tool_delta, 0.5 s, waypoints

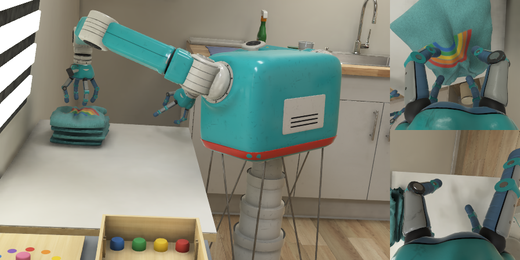R -47 531 2058, -52 74 43, 58 67 -46, 66, tips 0 -40 123, 96 0 108, 0 39 123, -97 0 108. L -358 469 1898, -2 100 -2, -87 -3 -49, 75, tips 0 46 123, 42 0 123, 0 -42 123, -43 0 123. Base. Camera 1343, 2 28 96, 100 -8 0

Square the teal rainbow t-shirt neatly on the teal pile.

R500500500500500500501t500501500i500500500m500500500r501500501 L497489502501500500485t500490500i495500500m500505500r506500500
